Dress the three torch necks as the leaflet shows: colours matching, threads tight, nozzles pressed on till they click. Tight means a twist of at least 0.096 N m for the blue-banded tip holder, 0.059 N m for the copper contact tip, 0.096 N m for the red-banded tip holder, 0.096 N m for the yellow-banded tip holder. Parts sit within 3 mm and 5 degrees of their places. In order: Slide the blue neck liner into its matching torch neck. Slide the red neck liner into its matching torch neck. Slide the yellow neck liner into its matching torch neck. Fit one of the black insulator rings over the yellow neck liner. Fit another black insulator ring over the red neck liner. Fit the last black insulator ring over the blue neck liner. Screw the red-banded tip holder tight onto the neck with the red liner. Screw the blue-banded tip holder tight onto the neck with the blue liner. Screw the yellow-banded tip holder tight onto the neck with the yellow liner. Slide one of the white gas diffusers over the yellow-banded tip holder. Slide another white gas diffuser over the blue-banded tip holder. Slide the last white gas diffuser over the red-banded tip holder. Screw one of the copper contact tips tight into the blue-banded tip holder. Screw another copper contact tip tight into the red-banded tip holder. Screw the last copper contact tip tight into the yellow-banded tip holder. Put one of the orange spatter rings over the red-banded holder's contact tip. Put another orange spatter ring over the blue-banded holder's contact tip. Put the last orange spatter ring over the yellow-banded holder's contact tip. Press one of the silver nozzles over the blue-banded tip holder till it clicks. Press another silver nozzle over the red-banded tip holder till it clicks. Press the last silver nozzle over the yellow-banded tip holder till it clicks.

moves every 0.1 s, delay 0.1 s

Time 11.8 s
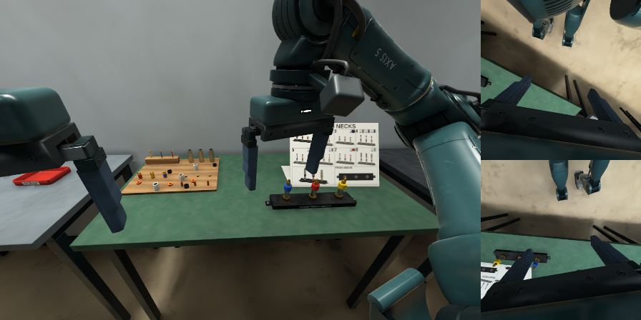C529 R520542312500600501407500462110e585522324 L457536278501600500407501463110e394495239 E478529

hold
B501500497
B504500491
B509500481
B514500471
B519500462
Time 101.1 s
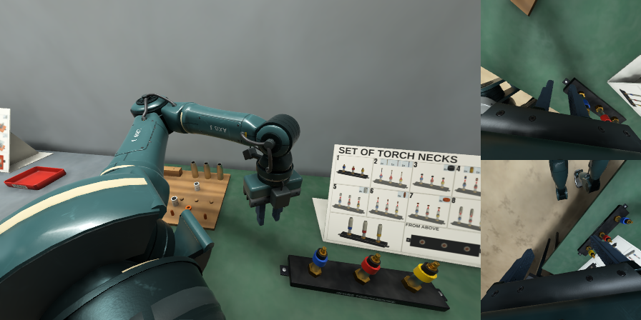C531 R584540240501600500435500576110e617521182 L516584321501600500595499531030e447533352 E550532

L449507523
L449507523
L449507523
L449507524e454529453
L450507524
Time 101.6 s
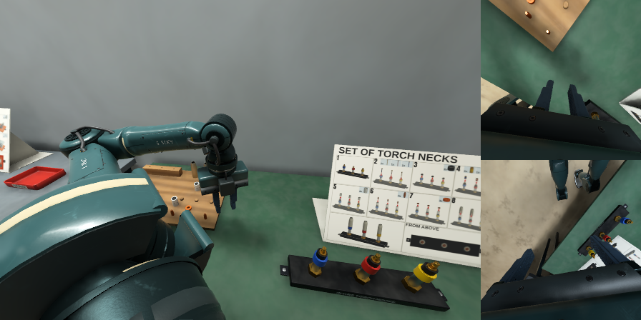C531 R584540240501600500435500576110e617521182 L489588333501600500595499532030e415547334 E550532

L450508524500500500500e467517451
L449508524e472500452
L448507524e475488454
L448506525e480480458
L448506525
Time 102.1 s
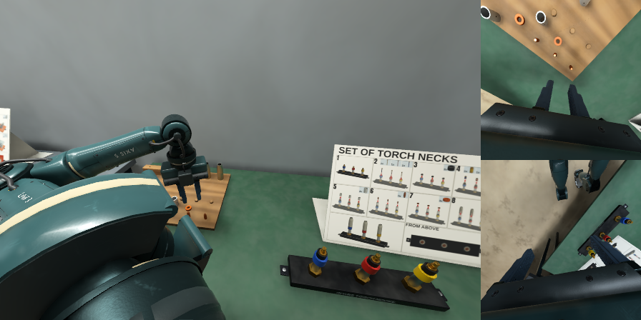C531 R584540240501600500435500576110e617521182 L463591345501600499595499532030e398553309 E550532

L449507525501500501500
L449508524
L448507525e496500485
L448507524e498503490
L448507524e499502495
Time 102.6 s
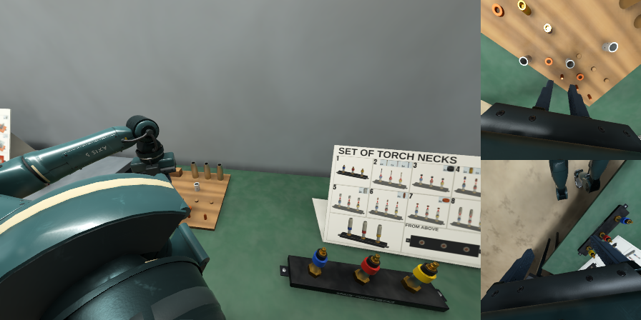C531 R584540240501600500435500576110e617521182 L433595359501600500595500531030e393549294 E550532

L449507524e500499500
L448507524e501499505
L449506524e502499509
L449507524500500501500e503498513
L451509524e504499516
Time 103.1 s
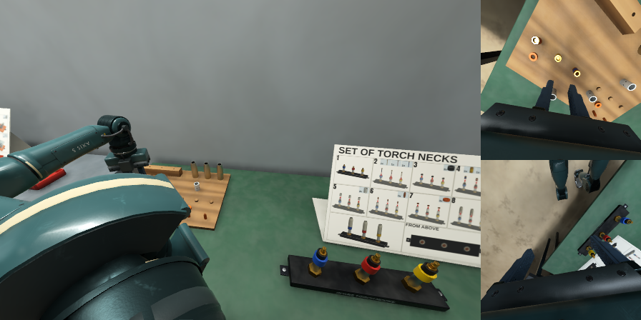C531 R584540240501600500435500576110e617521182 L408598369501600500595499532030e394549296 E550532

Re499499499 L457513521e506502517
L466516516
L481516510501500501500
L495515504
L501508501
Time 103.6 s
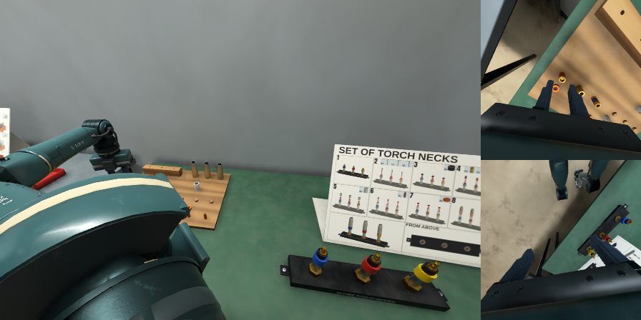C531 R584540240501600500435500576110e617520182 L388605378501600500595499531030e396550303 E550532

L501503500
hold
hold
hold
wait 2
L502507501
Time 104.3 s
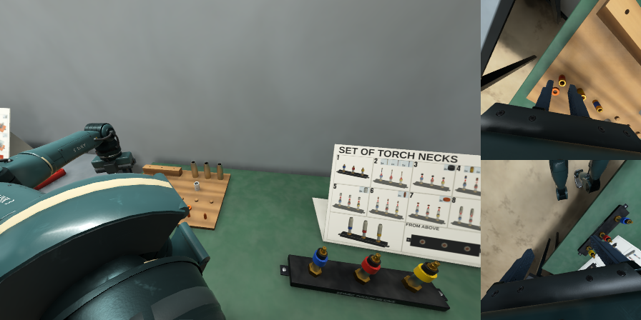C531 R584540240501600500435500576110e617520182 L389607378500600500595500532030e396550303 E550532

L503514501
L503516501
L501514500
L500511500
L500507500
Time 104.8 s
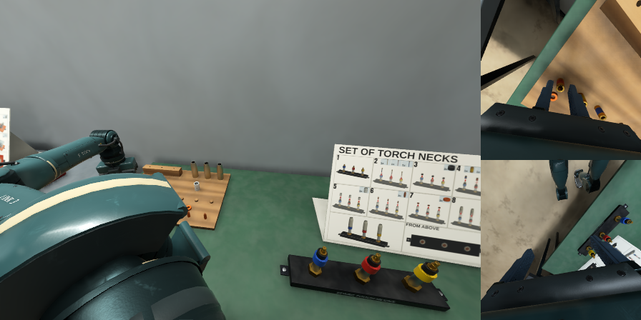C531 R584540240501600500435500576110e617520182 L389613378500600500595500532030e396551304 E550532

L500503500
hold
L500500500500500500477
L500500500
hold
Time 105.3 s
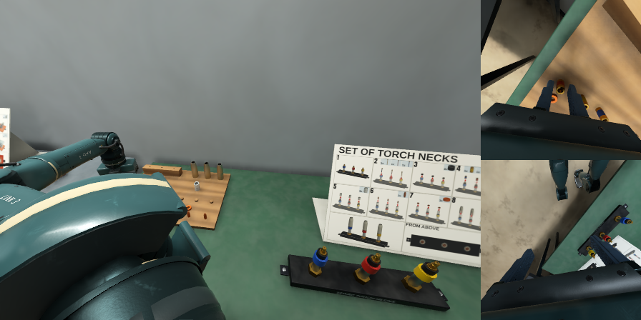C531 R584540240501600500435500576110e617520182 L389614378500600500595500532023e396551304 E550532

hold
hold
hold
L500499500e500502499
L500493500e500502499
L500485500
